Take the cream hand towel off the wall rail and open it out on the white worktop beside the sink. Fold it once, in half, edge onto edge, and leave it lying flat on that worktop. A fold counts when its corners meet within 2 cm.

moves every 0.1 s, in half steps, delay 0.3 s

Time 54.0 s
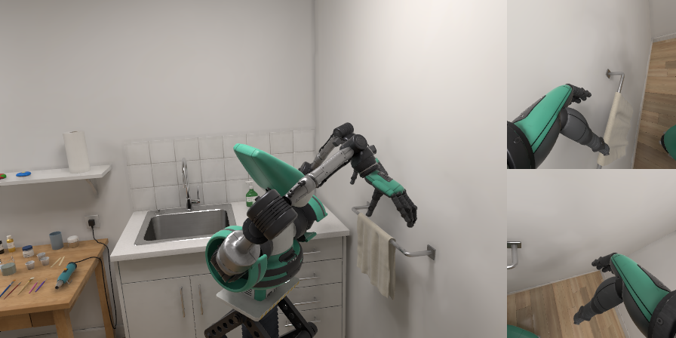C514 R590600486500600500579500439096t515488623i521606624m504606625r487607622l472604602e506581453 L603602577501600500421501561096t515512623i521394624m504394625r487393622l472396602e559610651

hold
E490496
E466487
E433474
E400462
E378453
E373451
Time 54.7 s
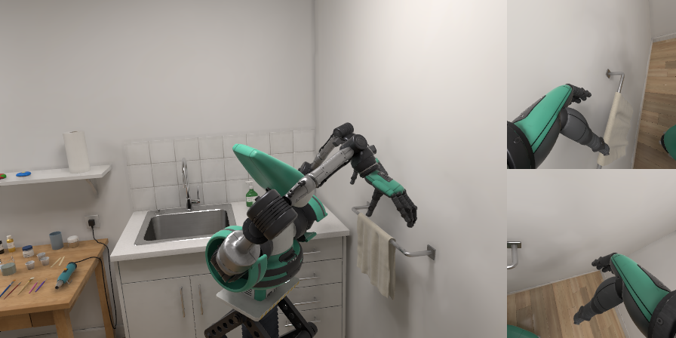C514 R590600486500600500579500439096t515488623i521606624m504606625r487607622l472604602e506581453 L603602577501600500421501561096t515512623i521394624m504394625r487393622l472396602e559610651

E384455
E412466
E448480
hold
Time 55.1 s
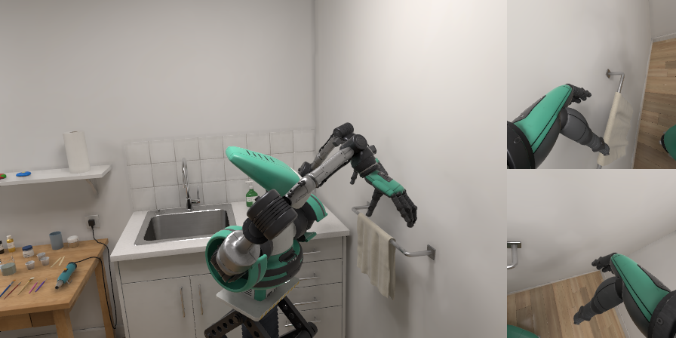C514 R590600486500600500579500439096t515488623i521606624m504606625r487607622l472604602e506581453 L603602577501600500421501561096t515512623i521394624m504394625r487393622l472396602e559610651

hold
hold
hold
hold
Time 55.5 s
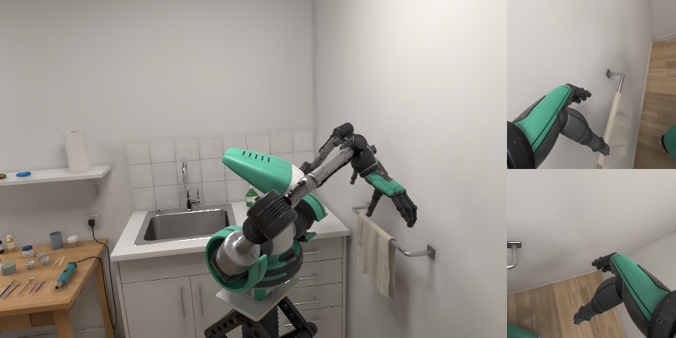C514 R590600486500600500579500439096t515488623i521606624m504606625r487607622l472604602e506581453 L603602577501600500421501561096t515512623i521394624m504394625r487393622l472396602e559610651

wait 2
Ri499500500m500490500r500497501
Ri497500500m500466493r500476499l501488505
Ri495500500m501446471r501442481l505457504
Ri495500500m502452457r502441455l507438480
Rm501475463r503465451l505452456
Rr501491469l502481460
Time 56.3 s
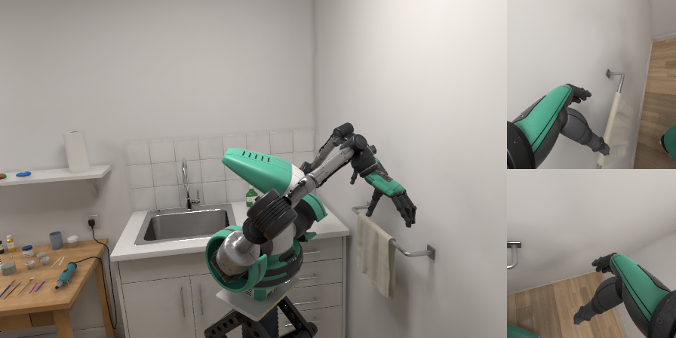C514 R590600486500600500579500439095t515488623i520606624m504591624r487598623l472601604e506581453 L603602577501600500421501561096t515512623i521394624m504394625r487393622l472396602e559610651

Rm501498493r501499489l500500479
Rm500500495l501500495
Rm500500496r500500496l501500495
hold
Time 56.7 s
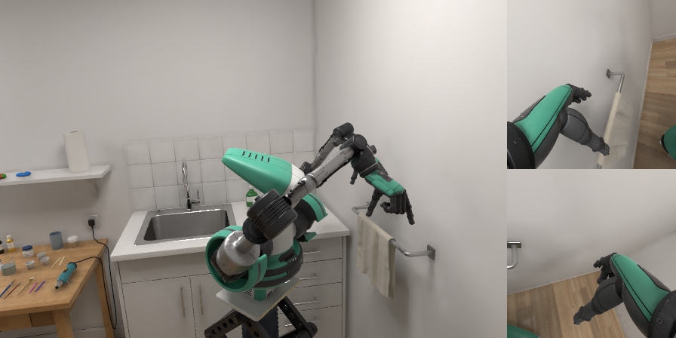C514 R590600486500600500579500439072t515488623i515605624m506544581r490540575l479538574e506581453 L603602577501600500421501561096t515512623i521394624m504394625r487393622l472396602e559610651

R502502502502500500500t500503501i500492502
R511516507508496499500t500508502i500486502
R522532516516492496500t500511501i500484501
R532548521525490493500t500512501i500489500
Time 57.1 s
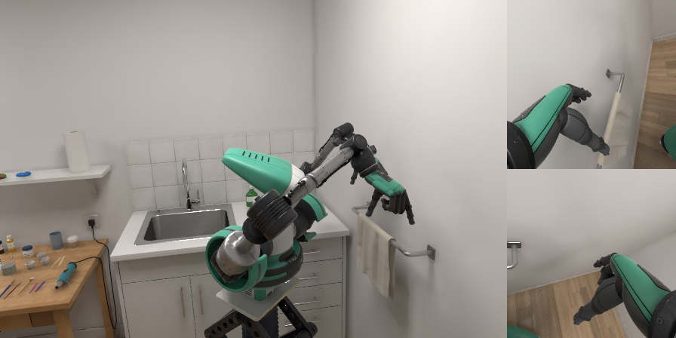C514 R590600486500600500579500439072t515488623i515605624m506544575r490540568l479539561e506581453 L603602577501600500421501561096t515512623i521394624m504394625r487393622l472396602e559610651

R536556523531490493500t500510500i500490500
R534562523535492491500t500510500i500488500
R530564523535492489500t500510500i500489500
R526570522535492489500t500509500i500488500
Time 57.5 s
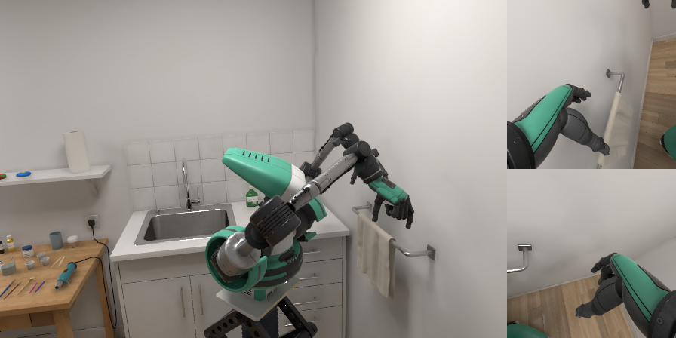C514 R593604489502600508582503442054t515498625i515589626m506543574r490540566l479539559e508585450 L603602577501600500421501561096t515512623i521394624m504394625r487393622l472396602e559611651

R522574522535494487500t500509500i500495500
R518584522535494487500t500509500i500494500
R514590525535494487500t500509500i500495500e488566459
R513594527535492489500t500500499i500497499e493568467
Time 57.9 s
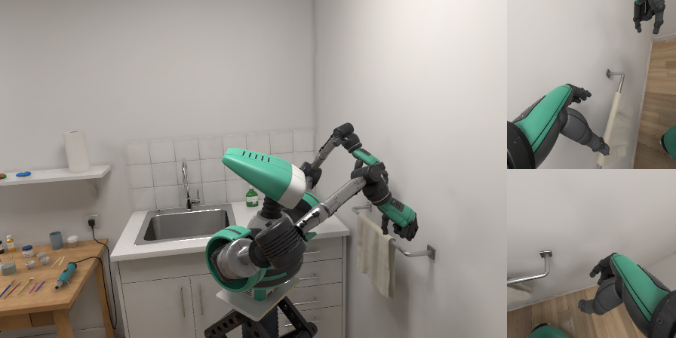C514 R601618495507594532586510449034t515510625i515576626m506543574r490540566l479539559e510596442 L603602577501600500421501561096t515512623i521394624m504394625r487393622l472396602e559611651

R513594529535492489500t500511498i501487497m500500499r500501498l500500499e493574471 Le500500500
R513594529535492489500t500503500i500499500m500501500r500501500l500500501e498578476
R513588529535492489500t500504500l500500501
R511584531535492487500t500504499i500498499m501500500l501500500
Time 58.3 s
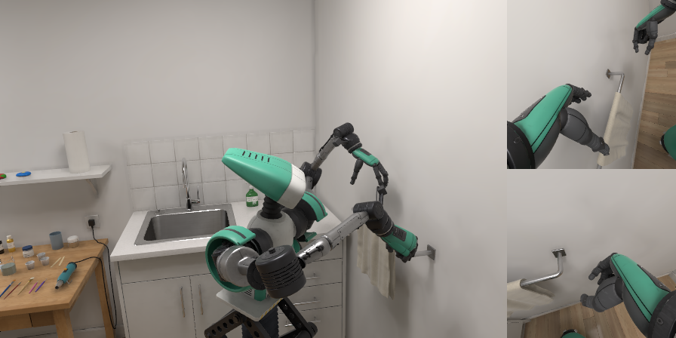C514 R605638501514581557590515458020t515521625i515568626m506543574r490540566l479539559e508610434 L603602577501600500421501561096t515512623i521394624m504394625r487393622l472396602e559611651

R511580533535492487500t500501500i500502500m500499500l500500499
R509576533535492485500
R509576535533494485500i499504501
R507574535533496485500
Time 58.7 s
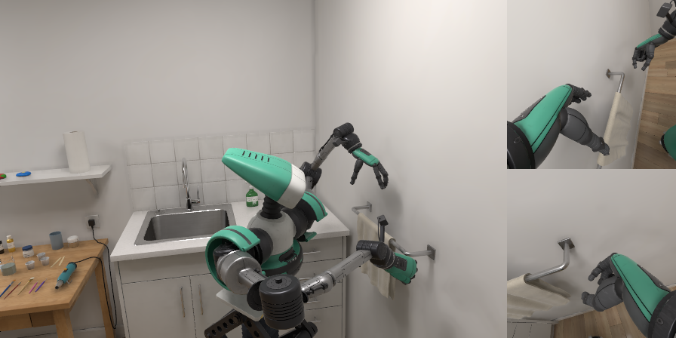C514 R608656509516562576593516468013t515526624i516565625m506544574r490541566l479539560e508627430 L603602577501600500421501561096t515512623i521394624m504394625r487393622l472396602e559610651

R504570538533496485500l500500501
R500570540534498483500
R496568541534500481500
R490568543532500481500
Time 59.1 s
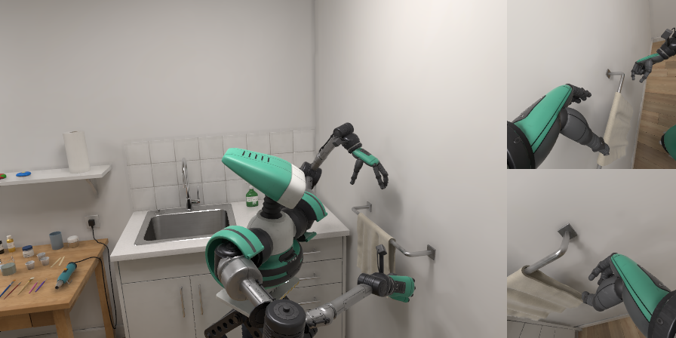C514 R610671517517540590596513476014t515526624i515567625m506543574r490541566l478539559e509644431 L603602577501600500421501561096t515512623i521394624m504394625r487393622l472396602e559610651

R488562543530502483500
R486550538527504485500e497572534
R487536527519504490500e493558529
R491520515510502495500e496530517
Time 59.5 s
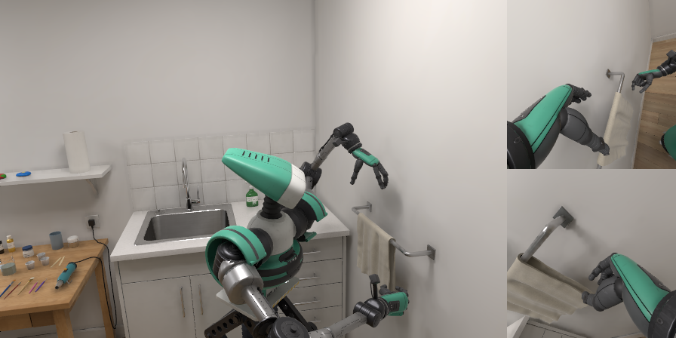C514 R609684526519516597598505480014t515526624i515567625m506543574r490541566l478539560e510659436 L603602577501600500421501561096t515512623i521394624m504394625r487393622l472396602e559610651

Re499508506
hold
hold
hold
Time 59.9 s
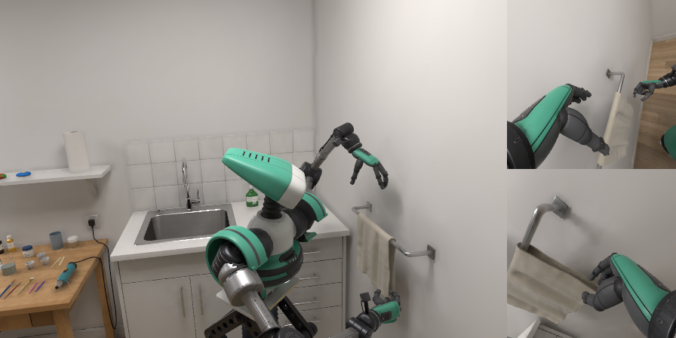C514 R607692532521500598598500479014t515526624i515567625m506543574r490541566l478539560e510670442 L603602577501600500421501561096t515512623i521394624m504394625r487393622l472396602e559610651

hold
R511514507
R522530518
R529544529
R531548533
R522536538
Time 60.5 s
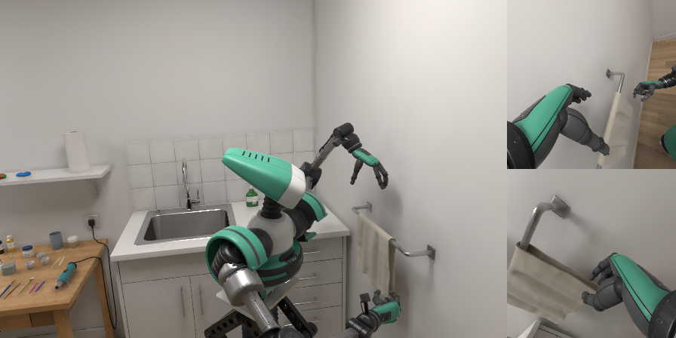C514 R607692532522500598598500478014t515526624i515567625m506543574r490541566l478539560e511670442 L603602577501600500421501561096t515512623i521394624m504394625r487393622l472396602e559611651

R510518541
R500508542
R498504540
R496502537
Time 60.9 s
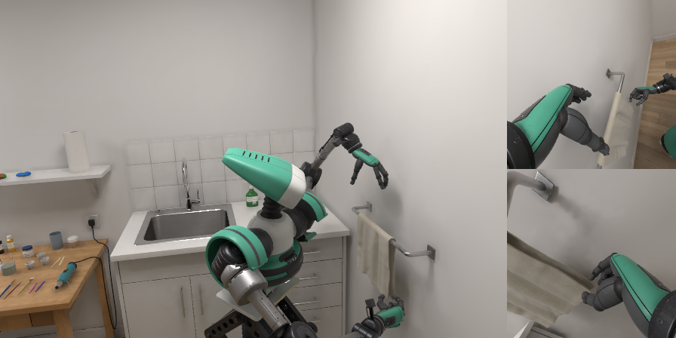C514 R613702539521500598598500479014t515526624i515567625m506543574r490541566l478539560e518673451 L603602577501600500421501561096t515512623i521394624m504394625r487393622l472396602e559610651

R499500526
R497500514
hold
R500500500
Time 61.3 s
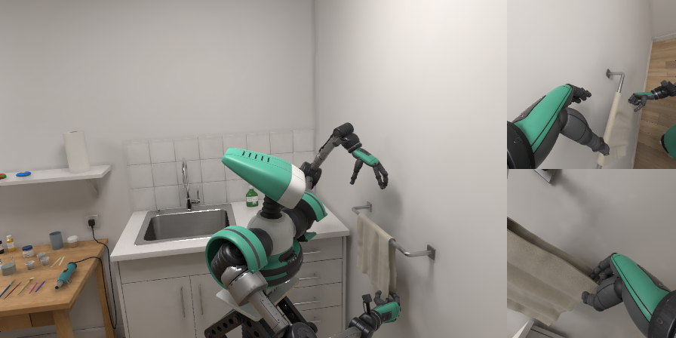C514 R613703548521500598598500479014t515526624i515567625m506543574r490541566l478539560e519678456 L603602577501600500421501561096t515512623i521394624m504394625r487393622l472396602e559610651

Rt500503500i500498500
Rt500505500i500495500
hold
Rt500504500i500495500m500501500
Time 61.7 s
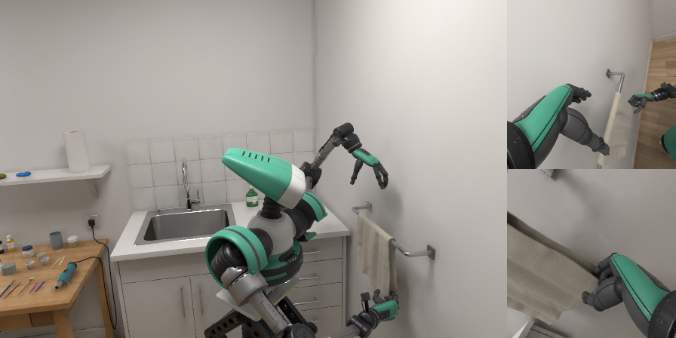C514 R613703550522500598598500478014t515526624i515567625m506543574r490541566l478539560e518679458 L603602577501600500421501561096t515512623i521394624m504394625r487393622l472396602e559611651

Rt500504500i501495500
Rt500504500i501495500
Rt500504500i501495500
Rt500504500i500495500
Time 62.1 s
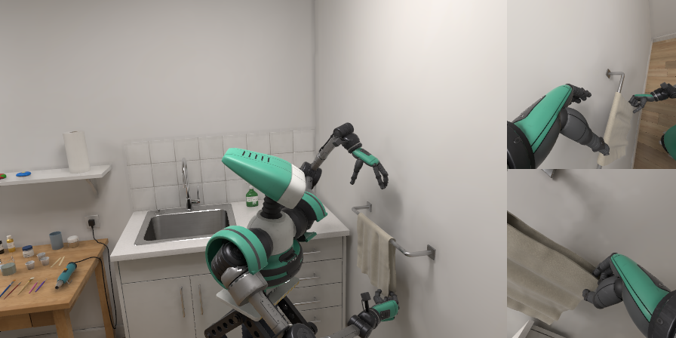C514 R613703550522500598598500478006t515531624i515562625m506543574r490541566l478539560e518679458 L603602577501600500421501561096t515512623i521394624m504394625r487393622l472396602e559611651

Rt499504500i500495500
Rt499504500i500495500
Rt500505500i501495499
Rt500506500i501493499
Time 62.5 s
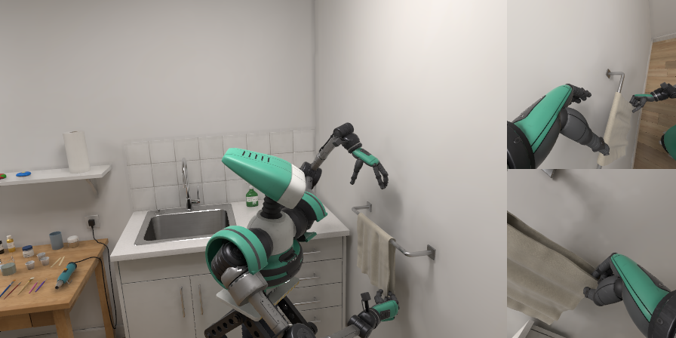C514 R613703550522500598598500478000t515536624i516556626m506544574r490541566l478539560e518679458 L603602577501600500421501561096t515512623i521394624m504394625r487393622l472396602e559611651

Rt500507500
Rt500507500i501495499
Rt502519493i503482493m500500499r500500498l501500499
Rt504535483i507466482m500500497r500500497l501500497
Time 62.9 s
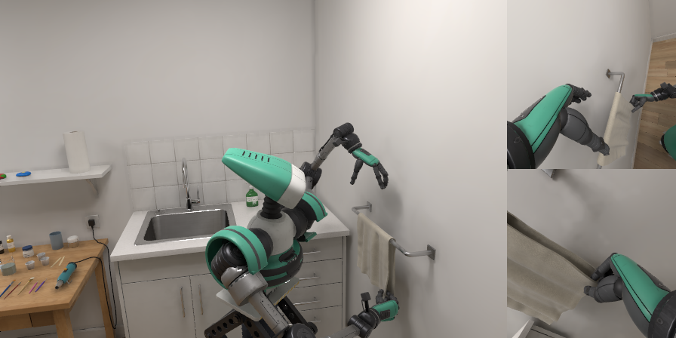C514 R613703550522500598598500478000t515538625i516554626m506544574r490541566l478539560e518679458 L603602577501600500421501561096t515512623i521394624m504394625r487393622l472396602e559611651

Rt506547473i510455470r500500497
Ri510457471m500500497r500500497l501500497
Rm500500497r500500497
Rm500500497r500500497l501500498
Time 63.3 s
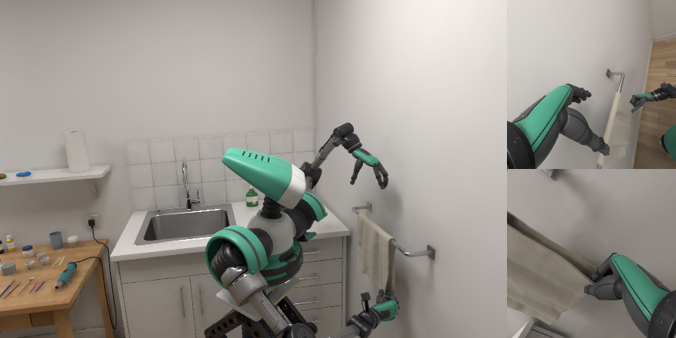C514 R613703550522500598598500478000t515539626i516552626m506544572r490541564l479539558e518679458 L603602577501600500421501561096t515512623i521394624m504394625r487393622l472396602e559611651

Rm500500497r500500497l500500498
Rm500500497l500500498
Rm500500497r500501497l500500498
R500498500m500500497l500501498 L498498500
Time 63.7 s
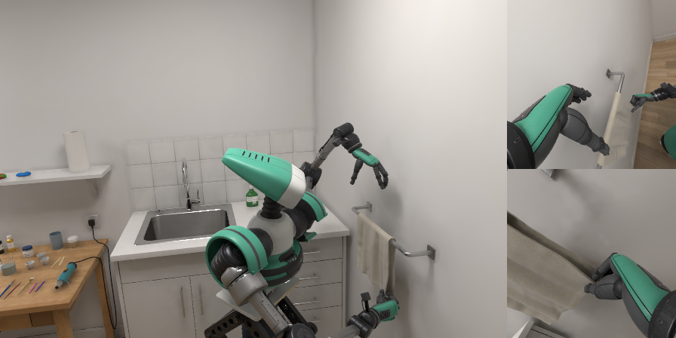C514 R613703550522500598598500478000t515541626i516553626m506544569r490540561l479539555e518679458 L603602577501600500421501561096t515512623i521394624m504394625r487393622l472396602e559611651

R500488500m500500497r500501498e498490502 L498488500e512498501
R500474500500500498500m500501498l500501499e496474504 L496474502e524488500
R498458500r499501499l500501499e497456506 L496458502500500498500e526474501
R498448502e495448507 L498448500e524460500
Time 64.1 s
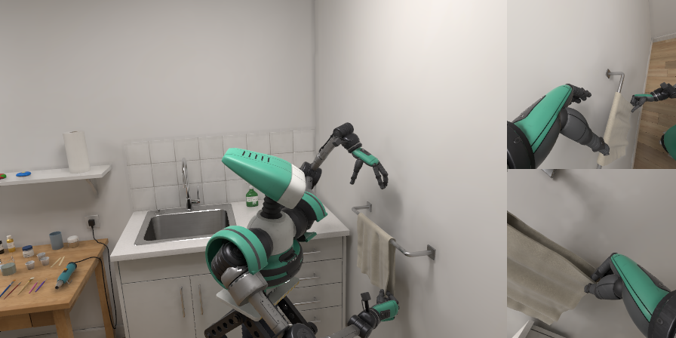C514 R613703550522500598598500478000t515541626i516553626m506544564r490541558l479540552e518679458 L603602577501600500421501561096t515512623i521394624m504394625r487393622l472396602e559610651

R498446500r500501499l500501499e495446507 L498446500e520454498
R500452500r500501499e497446506 L500452498e514456499
R500456500e499448506 L500456498e510458501
R500458500e499448506 L502458498e508458501
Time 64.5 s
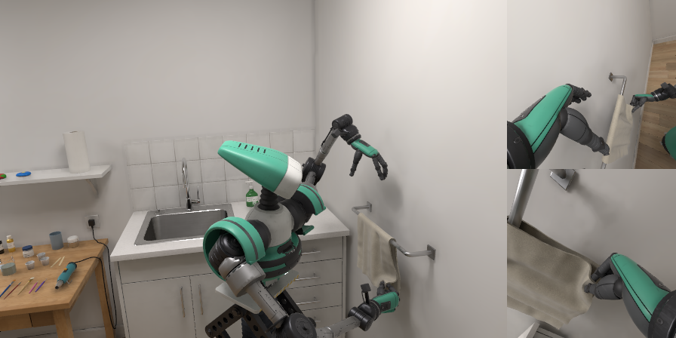C514 R613693550521500598598499479000t515541626i516553626m506545563r490542557l478541551e517672459 L602592577502600499421502561096t515512623i521394624m504394625r487393622l472396602e564605650

R500460500e499448506 L502458498e508458501
R500460500e499450508 L502460498e510460499
R500466500e499452510 L502466498e514468501
R498480500500500502500e501460510 L502478498e518482498
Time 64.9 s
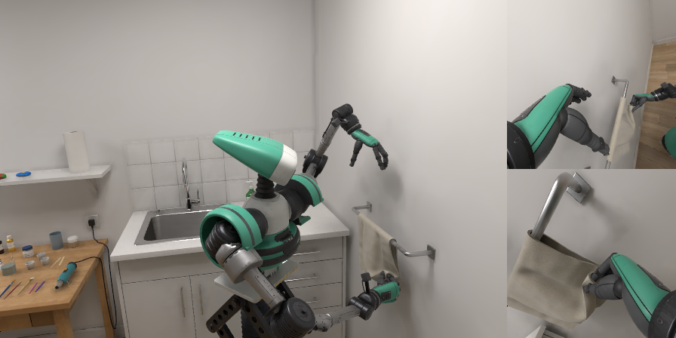C514 R613685550521500598598499479000t515541626i516553626m506545563r490543556l478542551e517661460 L602584577501600499421501561096t515512623i521394624m504394625r487393622l472396602e566596650

R500494500e501480506 L502492498500500502500e516496496
hold
hold
hold
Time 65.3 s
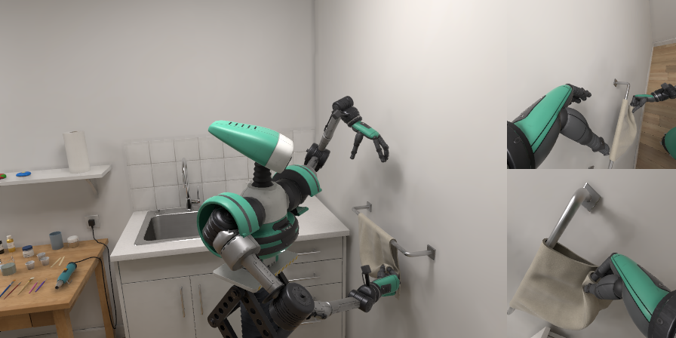C514 R613678550521500598598500479000t515541626i516553626m506545563r490543556l478542551e517651462 L603577577501600499421502561096t515512623i521394624m504394625r487393622l472396602e569589650

hold
hold
hold
R489488495502498504500
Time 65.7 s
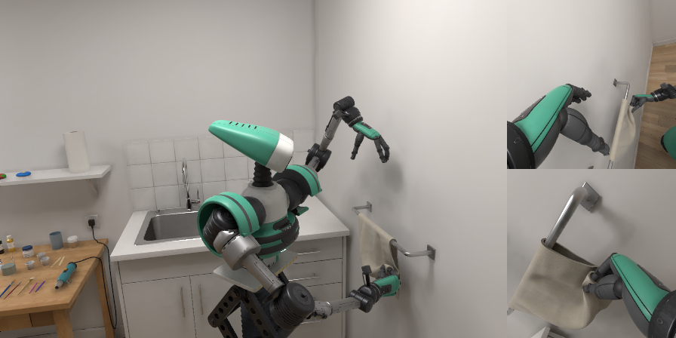C514 R613678550521500598598500479000t515541626i516553626m506545563r490543556l478542551e517650462 L603577577500600499421501561096t515512623i521394624m504394625r487393622l472396602e570589650

R477474490505496508500
R460454484509494513500
R448438477512490519500
R447424475514490523500
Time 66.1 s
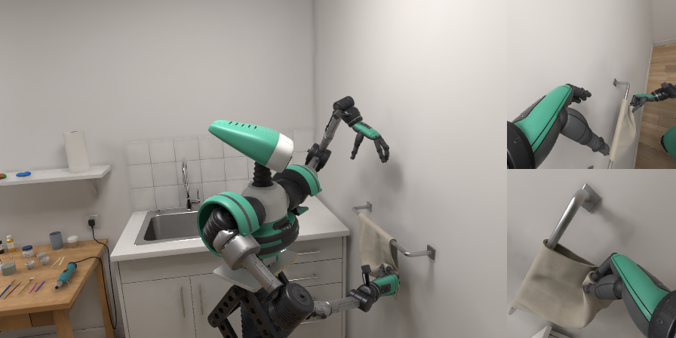C514 R612678550521500598598501479000t514541626i516553626m506545563r490543556l478542551e516650461 L603577577500600499421501561096t515512623i521394624m504394625r487393622l472396602e570589650

R453414476515490527500
R464410481515490531500
R474406484513490535500t507545474
R481404488513490535500i510457471
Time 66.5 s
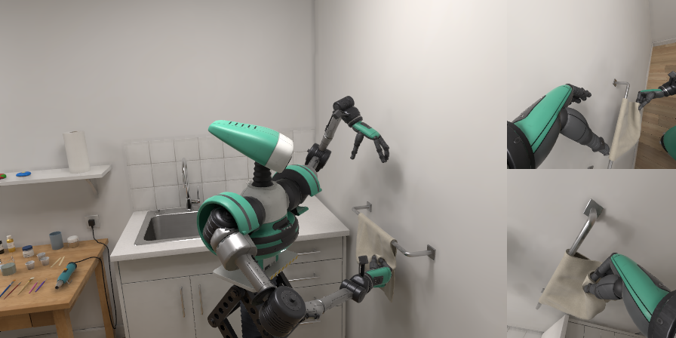C514 R602663545516493598597518485000t514541626i516553626m506545563r490543556l478542551e509645450 L603577577500600499421501561096t515512623i521394624m504394625r487393622l472396602e570589650

R481406488513490535500e525340463
R483406488511492533500e527308483
R481408488511492533500e516294502
R483406486511494533500e499292528
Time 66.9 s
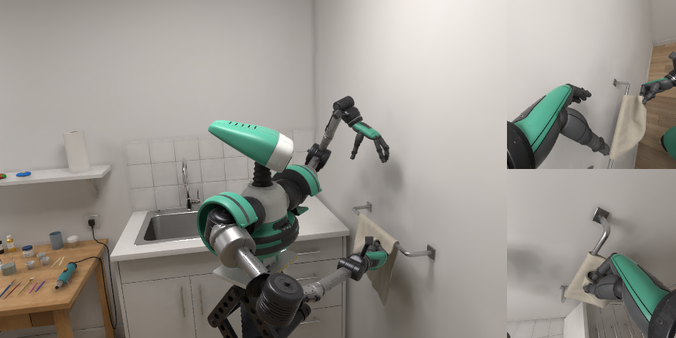C514 R597643541512487598591542494000t514541626i516553626m506545563r490543556l478542551e508630440 L603577577500600499421501561096t515512623i521394624m504394625r487393622l472396602e570589650

R482406484511494535500e481306548 L498500502
R484400481511496531500
R486398479512498525500
R488394475512502521500
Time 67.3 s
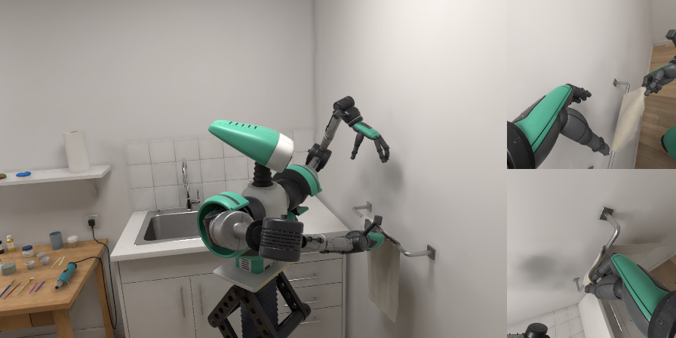C514 R593624538512481597578562503000t513541625i516553626m506545563r490543556l478542551e510591439 L603577577500600499421501561096t515512623i521394624m504394625r487393622l472396602e570590650

R490394475512504521500
R492392475512504519500
R492392477512506519500e438452524
R490392477512506519500e440472508
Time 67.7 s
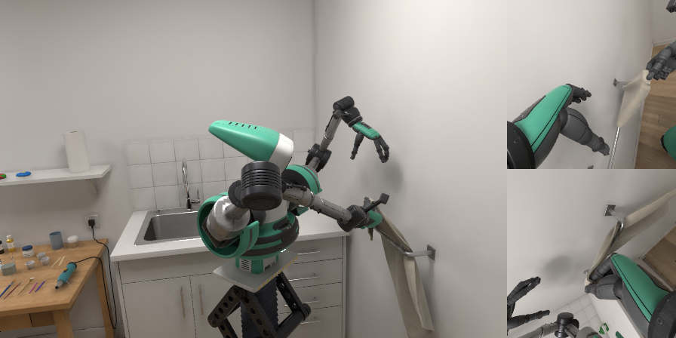C514 R590605534516475596567574508000t513541625i516552626m506545563r490543556l478542551e500562449 L603577577500600499421501561096t515512623i521394624m504394625r487393622l472396602e570590650

R492392475514506519500e446482501
R491394473514506519500e454488502 Le490494503
R491396473514504519500e460492502 L500500498500498500500t500499500i500501500m500502500r500502500l500501501
R492406475512504515500e468492505 L500500498500492500500t500493501i500507501m500507500r500507500l500505503e480486506
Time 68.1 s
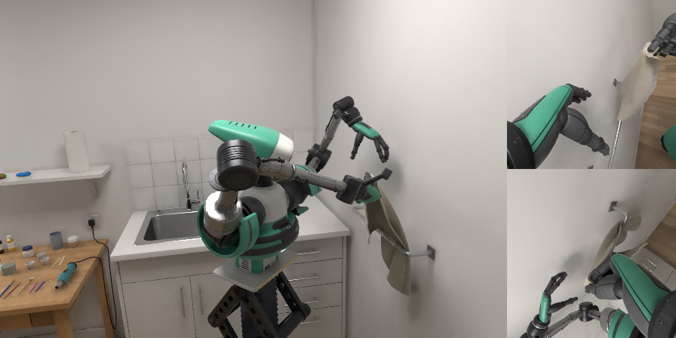C514 R588579528524470592555583513000t513541625i516552626m506545563r490543556l478542551e486550455 L603577577500600499421501561096t515512623i521394624m504394625r487393622l472396602e570590650

R496418476509506513500e476494502 L500500498498484498500t500488501i500512501m500512500r500512500l500508504
R498432476507506509500e484496502 L500500496498474498500t500485501i500514501m500512500r500512500l500508504
R502444476507504505500 L501500494498466500500t500487500i500512500m500512500r500512500l501508504
R502450476506504503500 L501500492498462500500t500488500i500511500m500512500r500512500l501508503
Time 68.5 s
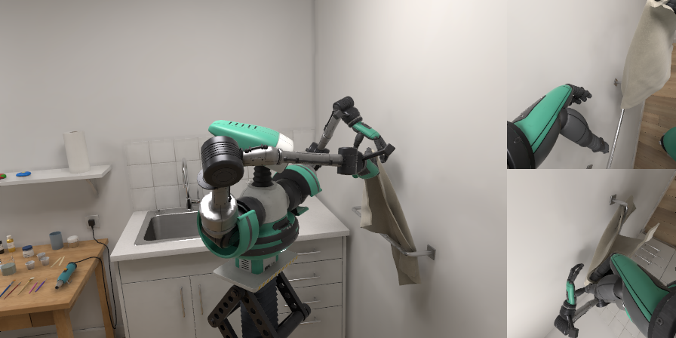C514 R587561523531466589546587518000t513541625i517552626m506545563r490543556l478542551e478548456 L603577577500600499419501559096t515509624i521397625m504397625r488396622l472397603e568588650

R502450476504504504500 L501500492496460498500t500488500i500511500m500512500r500512500l500509502
R502450478504504504500e496502498 L499500492496462498500t500494500i500505500m500505500r500505500l500507501
R500450478504504502500e499504494 L499500494496462500500t500497500i500504500m500505500r500505500l500505500
R502452476506504501500 L499500492496462500500m500501500l500505500
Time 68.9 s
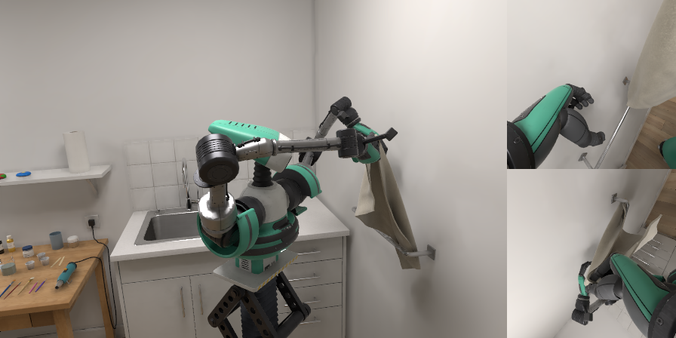C514 R587548518536464586542589520000t513541625i517552626m506545563r490543556l478542551e475546457 L603577575501600498408501539064t515492624i521414626m504413625r488413622l473408608e562582651

R502450476506504503500 L501500492496462500500t500489498i500507499m500504499
R502450478504504504500 L501502492498462498500t500498500i500501500m500502500
R500450478504504504500 L499500494498462498500t500501500
R500452478504504504500 L499500494496462500500
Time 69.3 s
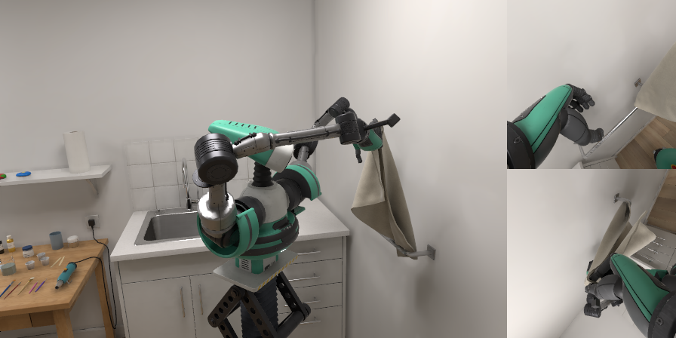C514 R587538513539462584541589521000t513541625i517552626m506545563r490543556l478542551e474546458 L603578573502600496401502512050t515486624i521421626m504420625r488421622l473417609e555573649

R502450476504504504500 L499500494496462500500
R502450476504506502500 L501500492498462500500e487462471
R502450478506506501500 L501500492498462500500e499466470
R502450478506504503500e514502499 L501500492496462498500e501468470
